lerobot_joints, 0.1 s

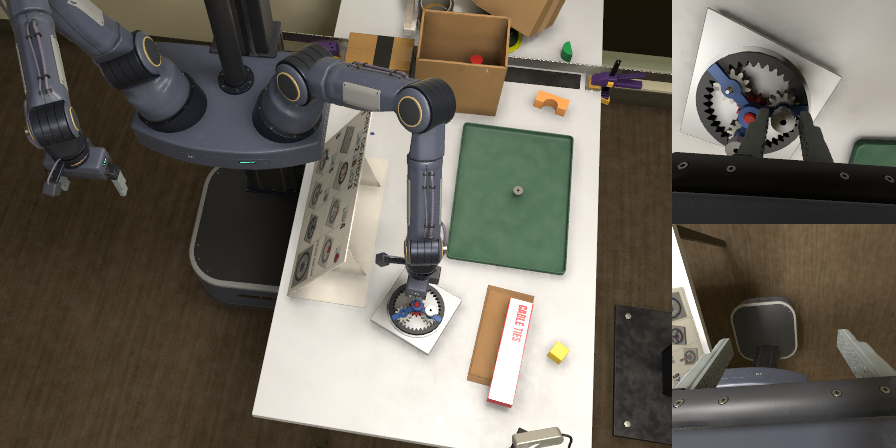R joints -14 11 5 95 -20 81 24, 409 -176 439, 0 0 -100, 0 -100 0, 110. L joints 52 48 14 90 -45 38 -103, 402 491 66, -1 0 -100, -100 10 1, 31. Torso joints 584. Base. Camera 1100 454 1792, -44 -9 -90, -13 99 -4
{"right_j1.pos": -13.8, "right_j2.pos": 11.3, "right_j3.pos": 5.2, "right_j4.pos": 95.3, "right_j5.pos": -20.2, "right_j6.pos": 80.8, "right_j7.pos": 23.5, "right_grip.pos": 100, "left_j1.pos": 51.6, "left_j2.pos": 48.2, "left_j3.pos": 14.4, "left_j4.pos": 89.9, "left_j5.pos": -45.1, "left_j6.pos": 37.6, "left_j7.pos": -103.2, "left_grip.pos": 28, "t1.pos": 584.4, "forward.pos": 0.0, "left.pos": 0.0, "turn_left.pos": 0.0}

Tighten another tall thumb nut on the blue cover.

{"right_j1.pos": -13.8, "right_j2.pos": 11.3, "right_j3.pos": 5.2, "right_j4.pos": 95.3, "right_j5.pos": -20.2, "right_j6.pos": 80.8, "right_j7.pos": 23.5, "right_grip.pos": 100, "left_j1.pos": 47.6, "left_j2.pos": 47.6, "left_j3.pos": 8.7, "left_j4.pos": 90.0, "left_j5.pos": -39.5, "left_j6.pos": 35.3, "left_j7.pos": -82.0, "left_grip.pos": 28, "t1.pos": 584.5, "forward.pos": 0.0, "left.pos": 0.1, "turn_left.pos": 0.0}
